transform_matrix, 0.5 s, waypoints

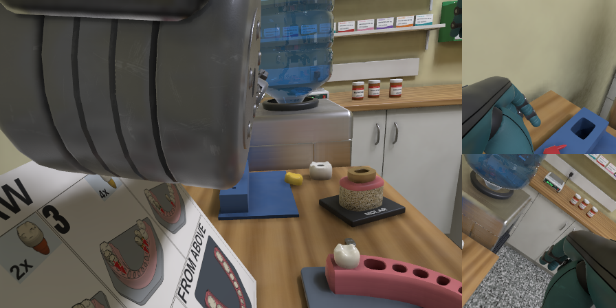R 590 -160 344, 0 0 -100, 100 0 0, 96, tips 15 -12 123, 21 106 124, 4 106 125, -13 107 122. L 640 300 123, 51 -25 -82, -46 -89 -1, 32, tips 15 -14 124, 15 -79 126, 6 -44 74, -10 -40 66. Base. Camera -13 237 323, 95 9 -29, 7 -99 -8
right matrix: 0.000 1.000 0.000 0.590 1.000 0.000 0.000 -0.160 0.000 0.000 -1.000 0.344; gripper: 0.096; thumb: 0.015 -0.012 0.123; index: 0.021 0.106 0.124; middle: 0.004 0.106 0.125; ring: -0.013 0.107 0.122
left matrix: 0.729 -0.455 0.511 0.640 -0.382 -0.890 -0.248 0.300 0.568 -0.015 -0.823 0.123; gripper: 0.032; thumb: 0.015 -0.014 0.124; index: 0.015 -0.079 0.126; middle: 0.006 -0.044 0.074; ring: -0.010 -0.040 0.066
base: 0.000 0.000 0.000

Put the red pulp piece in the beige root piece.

right matrix: 0.000 1.000 -0.001 0.590 1.000 0.000 0.000 -0.160 0.000 -0.001 -1.000 0.344
left matrix: 0.751 -0.400 0.525 0.660 -0.327 -0.916 -0.231 0.295 0.573 0.002 -0.819 0.064; thumb: 0.015 -0.013 0.124; middle: 0.006 -0.044 0.075; ring: -0.010 -0.040 0.067
